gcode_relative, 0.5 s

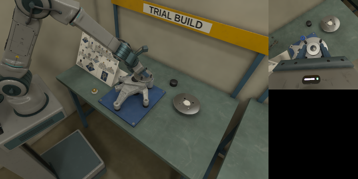R 605 -264 282, 59 -11 -80, -29 -95 -8, 48. Base. Camera 95 -734 882, 46 50 -73, 74 -67 1

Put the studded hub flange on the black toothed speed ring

G91 G1 X6.7 Y63.3 Z-11.7 A-3.7 B-4.0 C16.7 S37.5
